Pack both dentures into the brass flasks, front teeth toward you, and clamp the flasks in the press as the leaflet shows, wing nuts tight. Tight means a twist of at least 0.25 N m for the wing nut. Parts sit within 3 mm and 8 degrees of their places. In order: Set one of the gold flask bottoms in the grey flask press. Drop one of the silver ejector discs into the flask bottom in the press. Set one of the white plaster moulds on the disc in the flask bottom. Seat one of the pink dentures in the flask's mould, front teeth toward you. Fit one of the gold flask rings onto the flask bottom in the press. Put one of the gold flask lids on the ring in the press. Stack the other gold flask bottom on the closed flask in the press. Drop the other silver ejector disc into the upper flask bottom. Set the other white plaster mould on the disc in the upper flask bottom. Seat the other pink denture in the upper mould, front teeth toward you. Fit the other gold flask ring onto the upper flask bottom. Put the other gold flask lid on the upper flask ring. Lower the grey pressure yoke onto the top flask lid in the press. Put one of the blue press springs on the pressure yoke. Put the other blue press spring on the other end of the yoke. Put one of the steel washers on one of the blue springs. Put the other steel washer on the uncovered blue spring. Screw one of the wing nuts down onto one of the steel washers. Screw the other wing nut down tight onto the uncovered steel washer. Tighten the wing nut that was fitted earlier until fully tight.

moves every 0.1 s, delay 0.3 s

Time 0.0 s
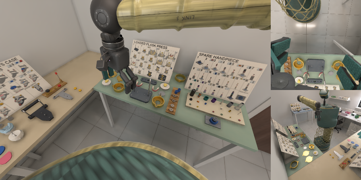C546 R488575332500600501423499564112e603510298 E539546

hold
B500500502
B500500507
B500500514
B500500521
R499500500 B500500528
B500500534
R499500500 B500500540
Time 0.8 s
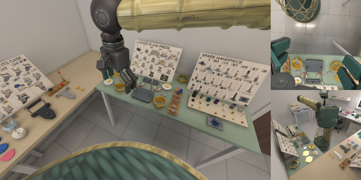C546 R488575332500600501423499564112e603510298 E539546

B500500547
B500500553
B500500558
R499500500 B500500563
B500500568
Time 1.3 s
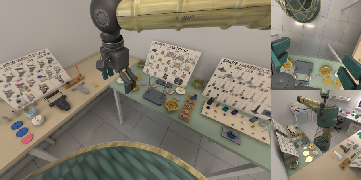C546 R488575332500600501423499564112e604510296 E539546

B500500573
B500500576
B500500578
B500500581
B500500583
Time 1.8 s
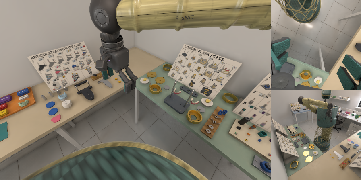C546 R488575332500600501423499564112e602510298 E539546

B500500585
B500500586
B500500586
B500500585
B500500584
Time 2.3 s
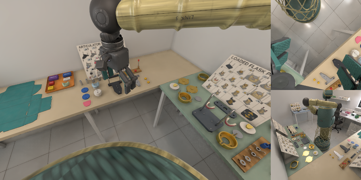C546 R488575332500600501423499564112e602510298 E539546

B500500583
B500500581
B500500578
B500500575
B500500571
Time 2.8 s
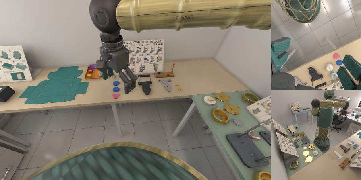C546 R488575332500600501423500564112e602510298 E539546

B500500567
B500500563
B500500557
B500500552
B500500546
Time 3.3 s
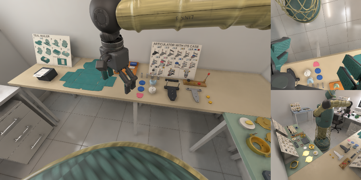C546 R488575332500600501423500564112e604510295 E539546

B500500540
B500500534
R501500500 B500500527
B500500520
B500500513
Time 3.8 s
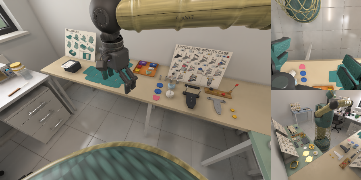C546 R488575332500600501423500564112e602510298 E539546

hold
B506500501
B520500500
R502500502 B535500499
B546500499
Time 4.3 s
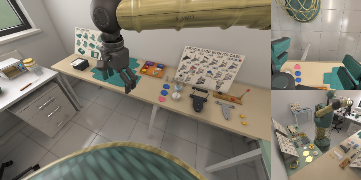C545 R488575333500600501423499564112e602510298 E539546

B553500500
B554500500
B551500499
B542500499
B529500500
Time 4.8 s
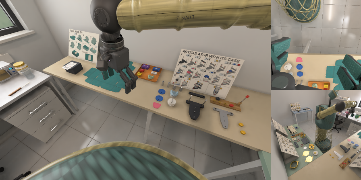C546 R488575333500600501423499564112e602510298 E539546

B514500500
B504500495
B500500485
B499500474
R502500500 B499500464
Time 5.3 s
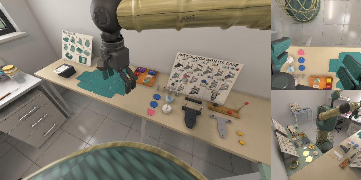C546 R488575333500600501423499564112e603510298 E539546

R501500499 B499500454
B500500445
R501500500 B500500437
B499500431
B499500426
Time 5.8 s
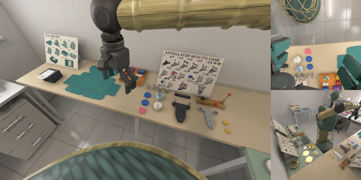C546 R488575332500600501423499564112e601510300 E539546

B500500422
B500500420
B500500420
B500500420
B500500423
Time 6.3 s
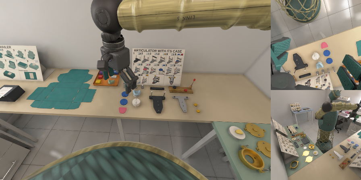C546 R488575333500600501423499564112e601510301 E539546

B500500427
B500500432
B500500439
B500500448
B500500456
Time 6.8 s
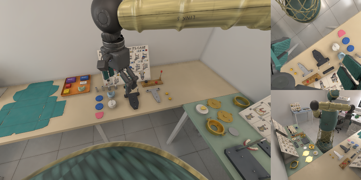C546 R488575333500600501423499564112e601511300 E539546

R499500500 B500500466
B500500476
B500500487
R498500500
hold
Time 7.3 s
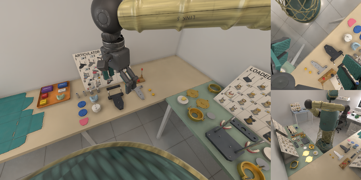C546 R488575332500600501423499564112e602511299 E539546

hold
hold
hold
E493500
E473499
E444499
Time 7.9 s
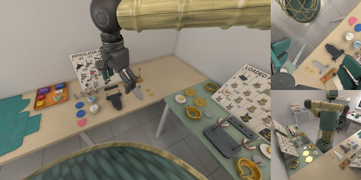C546 R488575332500600501423499564112e602510298 E539546

E411498
E381497
E360496
E349496
E349496
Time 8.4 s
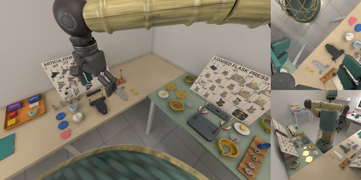C545 R457575322500600501407499536112e576511326 E521545

E361496
E382497
E413498
E448499
hold
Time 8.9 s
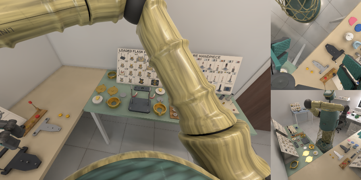C544 R409575270499600500406499467112e498511350 E480544

hold
hold
hold
hold
hold
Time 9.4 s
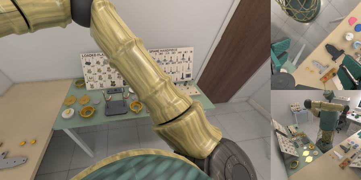C544 R403576246499600500416499445112e470511345 E467544

R502505509
R503511520500500500489
R505517533
R507521541500499500500
R508524545500497500500
R508526546500495500500
R507526548500493500500
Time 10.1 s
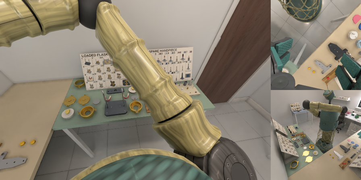C544 R404581256499600500416499445101e476516355 E467544

R508525548500493500500
R508525548501493500500
R508526547501493500500
R508526547501493499500
R508526547500492499500
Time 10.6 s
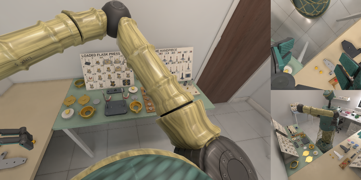C544 R409595282499600499423499437101e491530372 E467544

R507526547500492500500
R507526546501492500500
R508526546501492500500
R507525546501492500500
R507526547500493500500
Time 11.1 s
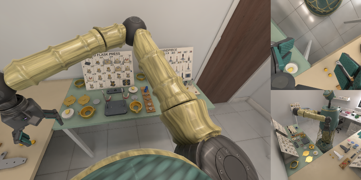C544 R413609307500600499433499426101e507543384 E467544

R507527547501493500500e529524513
R508528546501493500500
R507528545501494500500
R507529545501494500500
R507530543500495500500
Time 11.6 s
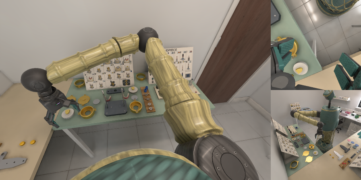C544 R417622330500600499443499418101e519553390 E467544

R506533540
R505533535501499501500
R503529523e509519503
R502521512e505515502
R500511504e502507501
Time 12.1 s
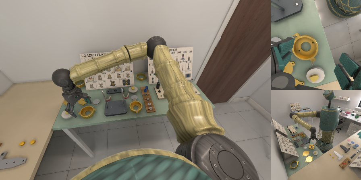C544 R421641356500600499451499413101e533565395 E467544

hold
hold
hold
R497507501
R494515501
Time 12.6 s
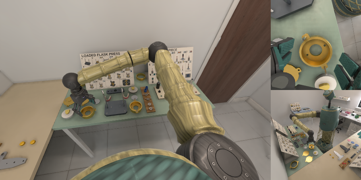C544 R422648361500600500452500412101e534569395 E467544

R494523501
R495525501
R497520500
R499513499
R500508499
